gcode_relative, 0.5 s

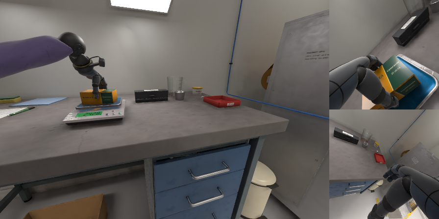R 445 11 318, 0 0 -100, 100 0 0, 83, tips 17 -11 104, 26 92 107, 7 92 107. L 557 556 94, 2 0 -100, -79 -61 -2, 72, tips 17 2 106, 26 -86 107, 7 -86 107. Camera 247 47 191, 83 47 -32, 49 -87 0

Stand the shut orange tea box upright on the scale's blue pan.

T2 G91 G1 X-1.2 Y0.2 Z24.3 A0.0 B0.0 C0.0 S82.6
T2 M100 (thumb) -0.1 10.9 -2.4
T2 M100 (index) 0.0 -5.7 -0.2
T2 M100 (middle) 0.0 -5.7 -0.2
